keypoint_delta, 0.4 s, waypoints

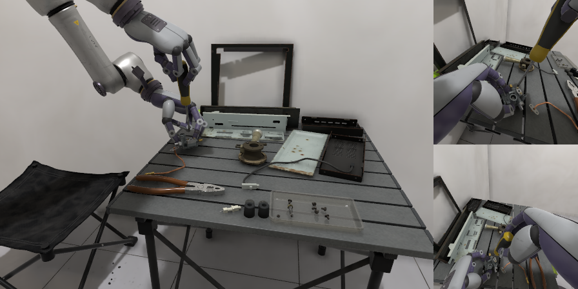R -78 125 657, 16 90 42, 90 4 -43, 19, tips 13 33 136, 24 69 138, 5 67 137, -11 28 71. L -82 297 710, 19 78 -59, -95 0 -30, 30, tips 17 -29 136, 24 -73 137, 5 -79 137, -11 -28 70. Camera 320, 0 40 91, 100 1 0

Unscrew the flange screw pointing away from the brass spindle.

R483501514554501475511502469t500516496i500492499m500491496r500500500 L500504498513501504485501495t497478493i501505499m499518494r500500500
